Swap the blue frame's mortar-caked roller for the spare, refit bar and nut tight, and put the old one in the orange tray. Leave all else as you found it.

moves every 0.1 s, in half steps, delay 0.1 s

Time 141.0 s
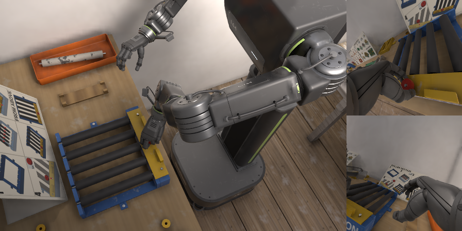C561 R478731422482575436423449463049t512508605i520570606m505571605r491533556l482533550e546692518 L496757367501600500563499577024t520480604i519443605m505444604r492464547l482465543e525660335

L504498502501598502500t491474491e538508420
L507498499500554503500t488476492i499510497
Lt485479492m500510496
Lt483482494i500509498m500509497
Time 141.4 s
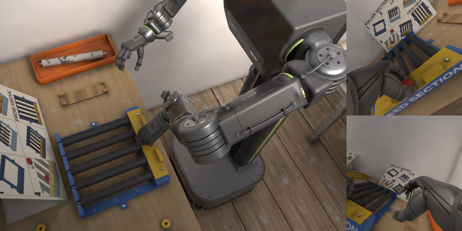C561 R478731423482575436422449463049t512508605i520570606m505571605r491533556l482533550e546692518 L496757368500600500590500544021t523476604i519444605m505443605r492464547l482465543e529661326

Lt483486495i500507498m501508497r500500499
Lt484488496i500505498m501507497
Lt494495499i500503499m501504499
Lt500499500i499500500m500501500r500500501
Lt500501500i499499500m499500500
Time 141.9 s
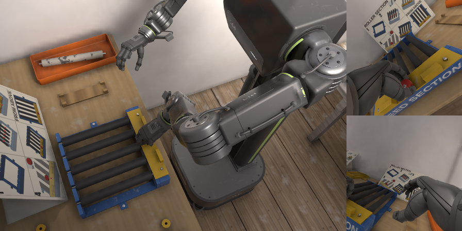C561 R478731423482575436422449463049t512508605i520570606m505571605r491533556l482533550e546693518 L496757368499600500590501544022t524477604i521443605m505441605r492464547l482465543e529661325

Li499499500m500499500
Lt498502500i500499500m500498500
L503500497t498503500i500498500m500498500
Lt494510500i500492500m500491499r500501502l500501502
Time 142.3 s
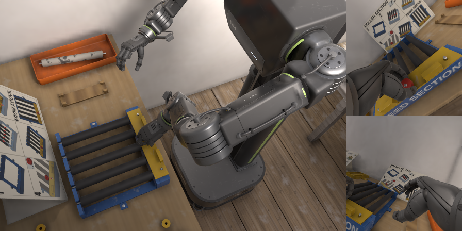C561 R478731422482575436422449463049t512508605i520570606m505571605r491533556l482533550e546692518 L497757368499600500590501543027t525479604i520440605m504439605r492464548l482465543e530661325

Lt491515501i499484500m501487500r500501504l500501503
Lt492516501i500484500m501486500l500502504
Lt494511500i500491500r500500503l500500503
Ll500500501
